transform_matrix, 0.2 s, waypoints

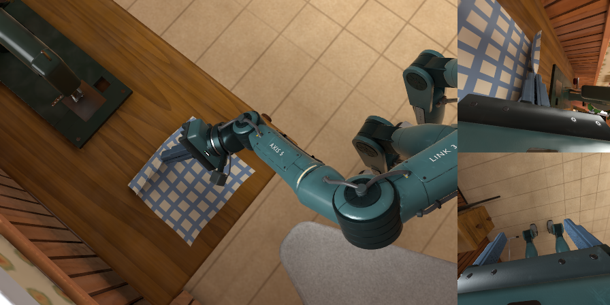R 480 10 1005, 0 0 -100, 0 -100 0, 110. L 502 618 806, 57 65 -51, 67 0 74, 2. Camera 272 683 1713, 14 -17 -98, -77 -64 0
right matrix: 1.000 -0.002 -0.001 0.480 -0.002 -1.000 0.000 0.010 -0.001 0.000 -1.000 1.005; gripper: 0.110
left matrix: -0.479 0.668 0.569 0.502 0.764 -0.001 0.645 0.618 0.432 0.744 -0.511 0.806; gripper: 0.002

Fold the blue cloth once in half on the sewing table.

right matrix: 1.000 -0.002 0.000 0.480 -0.002 -1.000 0.000 0.010 0.000 0.000 -1.000 1.004
left matrix: -0.480 0.666 0.571 0.482 0.764 -0.001 0.645 0.619 0.430 0.746 -0.509 0.806; gripper: 0.001
